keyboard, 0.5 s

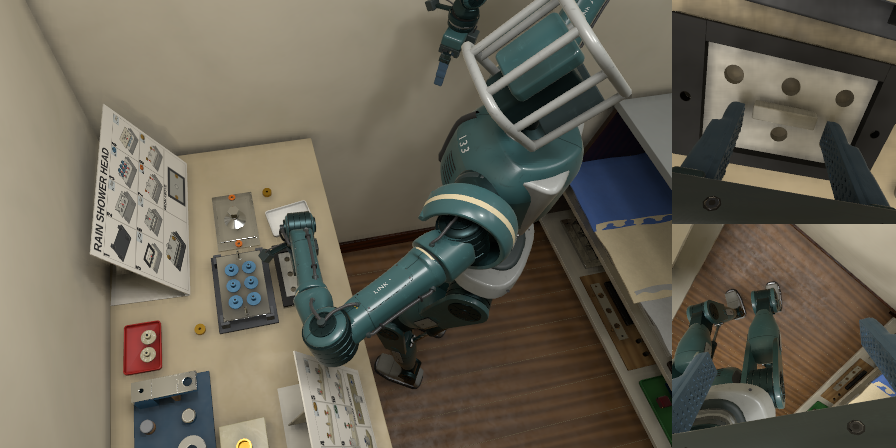R 332 848 987, 0 100 0, 46 0 89, 110. L -24 1157 568, -1 100 1, -23 -1 97, 59. Base. Camera 1195, 5 85 52, 100 -6 0

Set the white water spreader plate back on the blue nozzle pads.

L> f13
